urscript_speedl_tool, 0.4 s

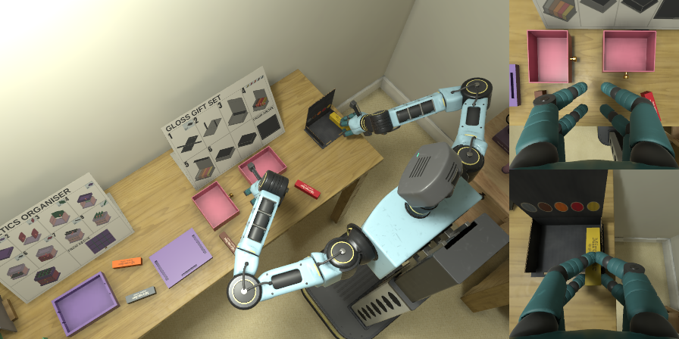R 330 1464 846, -35 82 45, 79 0 62, 0, tips 19 -3 130, 19 7 131, -19 15 130, -19 -18 130. L -9 1352 526, -20 94 28, 81 0 59, 18, tips 19 17 131, 19 -17 131, -19 -17 131, -19 17 131. Base. Camera 1515, -1 91 41, 100 2 0

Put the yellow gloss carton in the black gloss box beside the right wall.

speedl(in_tool([-0.015, 0.001, 0.021, 0.01, 0.00, -0.02]), a=5) # right
rq_move(255) # right
set_thumb([0.000, 0.000, 0.000]) # right
set_index([0.000, 0.000, 0.000]) # right
set_middle([0.000, 0.000, 0.000]) # right
set_ring([0.000, 0.000, 0.000]) # right
speedl(in_tool([0.000, 0.000, 0.000, 0.00, 0.00, 0.00]), a=5) # left
rq_move(214) # left
set_thumb([0.000, 0.000, 0.000]) # left
set_index([0.000, 0.000, 0.000]) # left
set_middle([0.000, 0.000, 0.000]) # left
set_ring([0.000, 0.000, 0.000]) # left
set_base([0.000, 0.000, 0.000])
